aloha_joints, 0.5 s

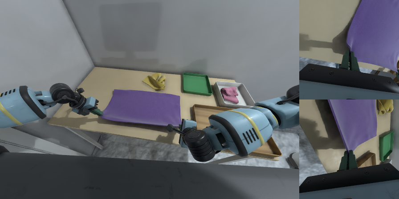R joints 109 34 -125 138 -157 86 36, 392 -150 63, 62 -1 -79, 78 -11 61, 3. L joints 84 69 -79 111 -93 61 -132, 449 302 65, 11 -34 -93, 16 -92 36, 4. Torso joints 437. Base. Head 3 52. Camera 172 4 562, 62 3 -78, 5 -100 0
[1.468, 1.208, -1.374, 1.932, -1.624, 1.065, -2.302, 0.04, 1.897, 0.594, -2.187, 2.406, -2.740, 1.505, 0.621, 0.03, 0.437, 0.000, 0.000, 0.000, 0.051, 0.900]

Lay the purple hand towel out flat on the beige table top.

[1.424, 1.203, -1.398, 1.921, -1.656, 1.030, -2.399, 0.05, 1.840, 0.542, -2.228, 2.375, -2.795, 1.541, 0.668, 0.00, 0.436, 0.000, 0.000, 0.000, 0.052, 0.899]
